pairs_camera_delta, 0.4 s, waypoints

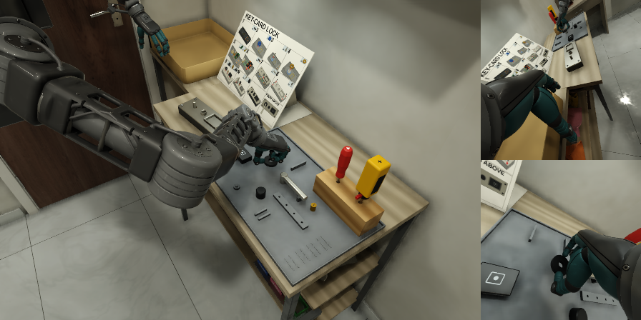R 95 6 1029, 0 70 71, 96 -21 20, 23, tips 17 20 107, 17 73 108, 6 44 64, -10 42 57. L -359 -448 1342, 1 71 71, -84 -38 39, 96, tips 15 12 123, 21 -106 124, 4 -106 125, -13 -107 122. Base. Camera 783, -1 -71 -71

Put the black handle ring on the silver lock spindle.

R: position x=+0 y=-1 z=-1 grip=-15 thumb thumb_x=+1 thumb_y=+6 thumb_z=-2 index index_x=+1 index_y=-6 index_z=-2 middle middle_x=+0 middle_y=+1 middle_z=-1 ring ring_x=+0 ring_y=+0 ring_z=+0 | L: position x=+0 y=+0 z=+0 thumb thumb_x=+0 thumb_y=+0 thumb_z=+0 | base forward=+0 left=+0 turn_left=+0.0
